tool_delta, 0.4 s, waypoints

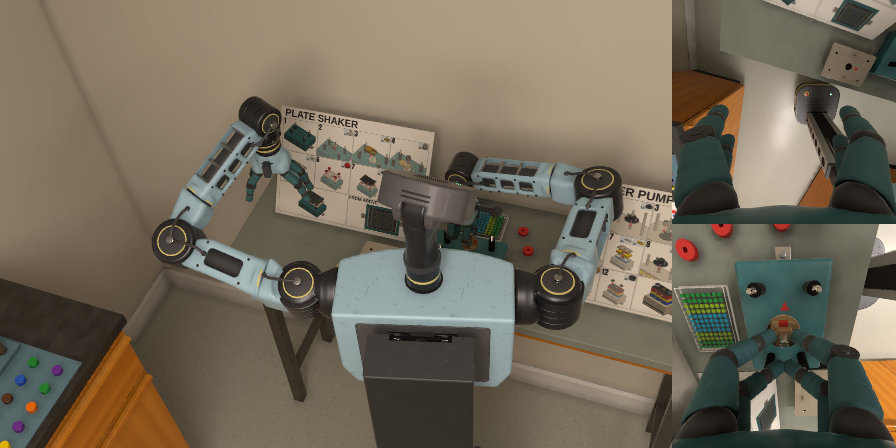R 122 1525 1276, 0 100 0, -40 0 -92, 12, tips 19 -14 131, 19 14 131, -19 6 128, -19 -6 128. L -289 1294 1255, 0 100 0, 99 0 -13, 112, tips 19 66 131, 19 -66 131, -19 -66 131, -19 66 131. Base. Camera 1638, -9 75 66, 99 12 0

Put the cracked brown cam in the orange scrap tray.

R586480441500500500488t500510496i500482493m500493497r500507497 L500501500500500500500 B500500500
